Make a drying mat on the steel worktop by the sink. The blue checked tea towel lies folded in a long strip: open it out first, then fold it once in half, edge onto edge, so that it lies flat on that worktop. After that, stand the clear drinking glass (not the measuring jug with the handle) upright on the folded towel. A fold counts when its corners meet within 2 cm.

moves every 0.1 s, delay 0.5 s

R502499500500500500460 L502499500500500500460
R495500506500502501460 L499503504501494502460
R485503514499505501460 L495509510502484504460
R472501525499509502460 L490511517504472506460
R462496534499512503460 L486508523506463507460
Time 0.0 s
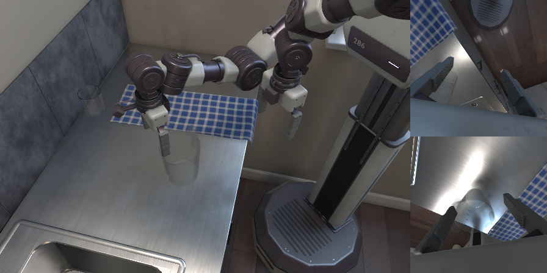C550 R466675392500600500448500585104e527641429 L546661395500600500552500415104e571546357

R458492538498514503500 L484504526508459508500
R457490538498514503500 L485503527510458508500
R459489539498514504500 L486503527511457507500e492514505
R463489540499514504500 L487503526513457506500
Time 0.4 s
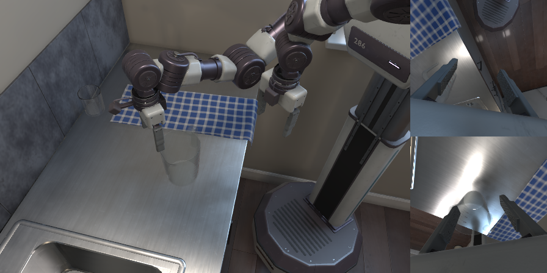C550 R459676397499600499454500589078e524639432 L544664399495600502569505428078e569550358

R470491542499514503500 L489503528513457505500
R477493544500514503500 L491503529513456503500
R484495546500514502500 L493503530513457501500
R488496548501514502500 L495503531514458500500
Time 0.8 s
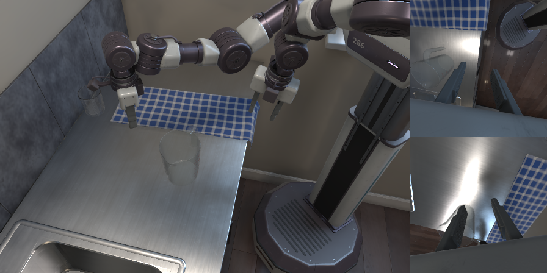C550 R441673413495600497472501596047e515630440 L536666409482598508596519479047e565556359

R491497548501514502500 L497502531515458499500
R493497548501515502500 L497502531515457499500e491525518
R495497543501513502500 L497502528514461499500e491528517
R496497535501511501500 L498502523512469499500e492532512
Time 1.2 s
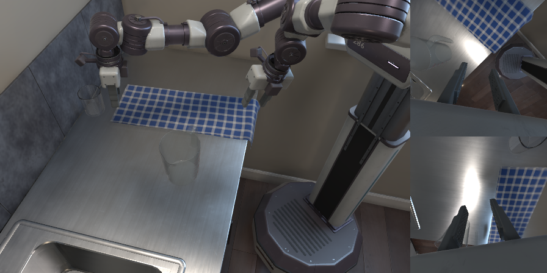C550 R431671428492600498489501599047e510624446 L532668420473596512591522534047e563561363

R498498523501507501500 L499501514508480500500e494529506
L501501506503490500500e497518502
hold
R504498499500500500500 L502499499
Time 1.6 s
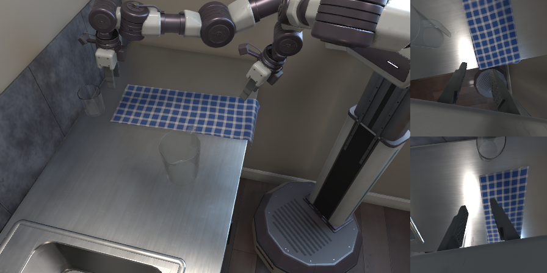C550 R426670450489599501511500599047e508624458 L530669434466593513551506586047e558571373

hold
hold
hold
hold
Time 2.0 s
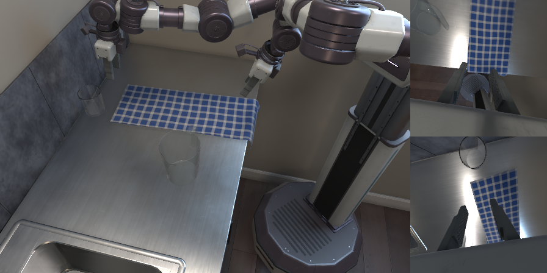C550 R425670456488599502517500599047e507623461 L529670438465593513534500594047e557578374

R503498500 L502499499
R505497499 L503498499
hold
L503499500
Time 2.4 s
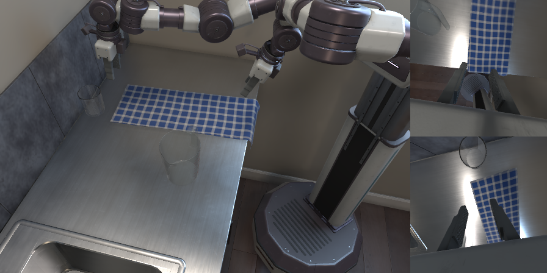C550 R425670456489599502517500599047e507623461 L529670438464593512534500594047e557579375

hold
hold
hold
R503500500 L502501499
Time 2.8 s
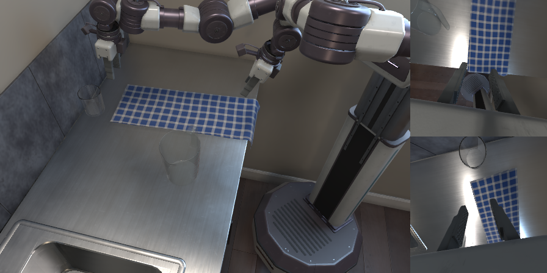C550 R426669456489599502517500599047e507623461 L529669438464593512534500594047e557578375

R503505500e498502500 L502506499e500508497
R503512500e498510499 L502512499e500515497
R503519500e498516499 L502519500e500522498
R502523500e499518499 L501524500e500525499
R502527500e499520499 L501528500e499528499
R503526500e499520499 L502527500e500528499
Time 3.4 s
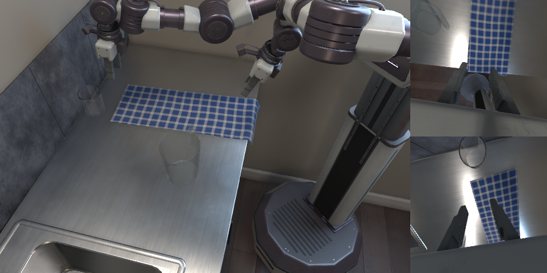C550 R426670456489599502517500599047e507624461 L530670438464593512534500594047e557579375

R503523500e499519499 L502524500e500526498
R503520499e498518499 L502521499e500523498
R503520499e498518499 L502521499e500523498
R503522500e498519499 L502522500e500524498
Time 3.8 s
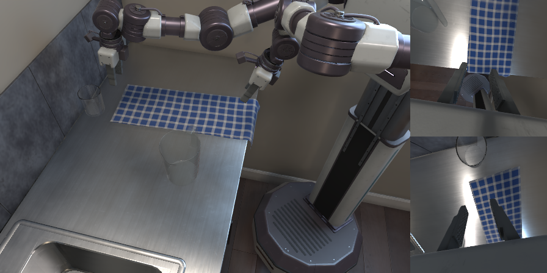C550 R426679456489599502517500599047e508634461 L530679437465593512534500594047e557589375

R502522500e498519500 L501523500e500525499
R502522500e498519500 L501523500e500525498
R502522500e498519499 L502523500e500525498
R503522500e498520499 L502523500e500525498
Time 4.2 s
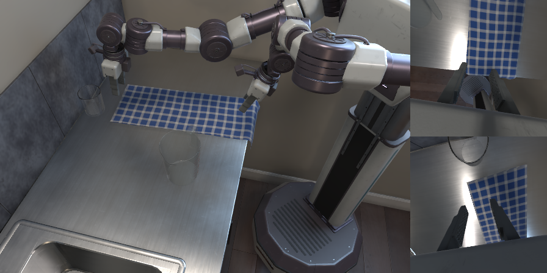C550 R426688456489599502517500599047e508641461 L530688438464593512534500594047e557596375

R503520500e498519499 L502520499e500523498
R503515500e498517500 L502515499e501519498
R503508500e498509500 L502509500
hold
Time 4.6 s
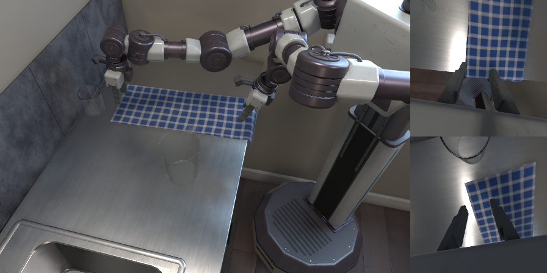C550 R426699456489599502517500599047e508653461 L530699438465593513534500594047e557609375

hold
hold
hold
L501500499
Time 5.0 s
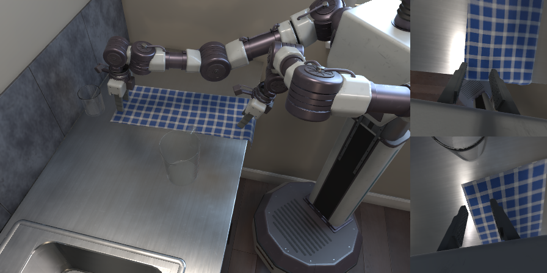C550 R426706456489599502517500599047e507660461 L530706437464593512534500594047e557615374

R502500499 L501501499
R500507499 L501507500e499511496
R499516499 L501514501e498522496
R498521499 L500519501e498528497
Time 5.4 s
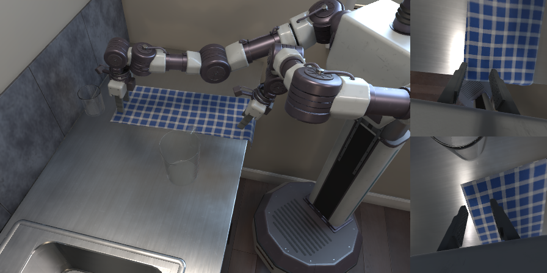C550 R426707456489599502517500599047e507661461 L530707438464593512534500594047e557616375

R498521498 L500520501e498530499
R499516499 L501517501
R502510499 L501511500
R503506500 L502507500
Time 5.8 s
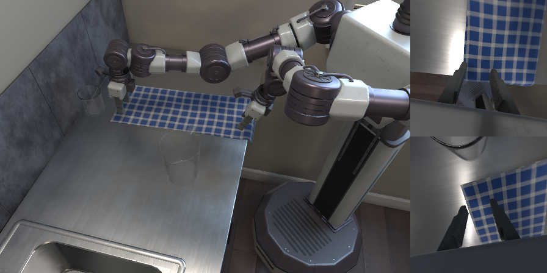C550 R425709456489599502517500599047e507661461 L530709438465593513534500594047e557617374

R504506500 L502506500
R503503500 L501504500
hold
hold
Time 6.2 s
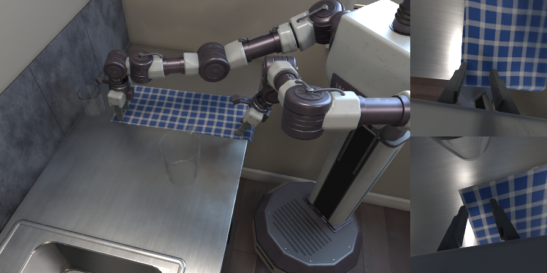C550 R424717455489599502517500599047e507659460 L529717438465593512534500594047e556628374

hold
hold
R503501500 L501501500
R503502500 L501503500
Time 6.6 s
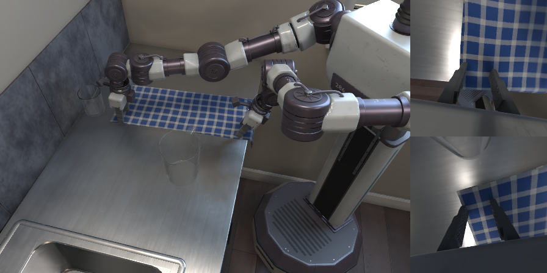C550 R424719455489599502517500599047e507659460 L529718438464593512534500594047e556630374

hold
hold
hold
L501502500
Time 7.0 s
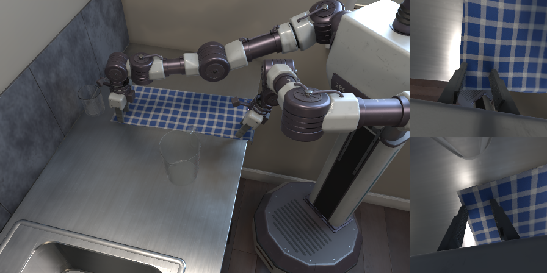C550 R424719455489599502517500599047e506658460 L529719438464593512534501594047e556630374

R503501501501500500490 L501501500501500500490
R503501501501500500490 L501502500501500500490
R503502500500500500490 L501503500501500500490
R504502500500500500490 L501502500500500500490
R504501501500500500490 L502502501500500500490
